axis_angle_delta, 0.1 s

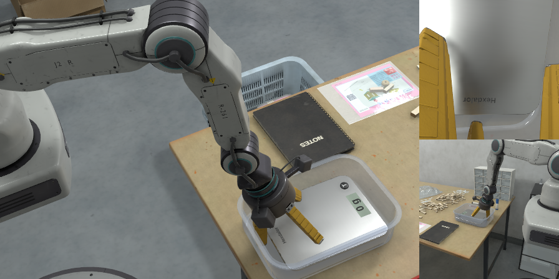R 518 -225 39, 35 -17 -92, 28 -92 28, 100. Camera 132 -848 1054, 24 65 -72, 90 -42 -8

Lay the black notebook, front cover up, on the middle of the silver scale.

position: 0.4 -0.2 3.2; rotation: 0.44 -0.90 0.07 0.1
